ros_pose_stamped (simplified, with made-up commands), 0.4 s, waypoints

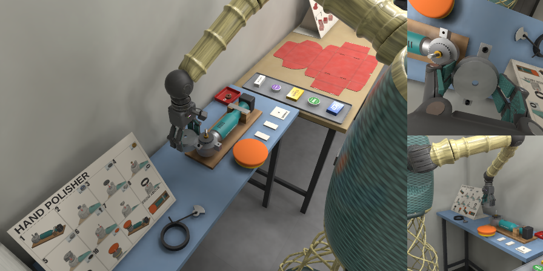R 682 -18 172, 0 0 -100, 0 100 0, 85. Base. Camera 162 527 929, 44 -55 -71, -80 -59 -4
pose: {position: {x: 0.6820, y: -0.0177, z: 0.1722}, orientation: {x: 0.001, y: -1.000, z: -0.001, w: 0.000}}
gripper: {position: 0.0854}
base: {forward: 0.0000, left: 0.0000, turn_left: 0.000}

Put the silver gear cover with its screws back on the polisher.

pose: {position: {x: 0.6725, y: -0.1226, z: 0.1735}, orientation: {x: 0.000, y: -1.000, z: 0.000, w: 0.001}}
gripper: {position: 0.0755}
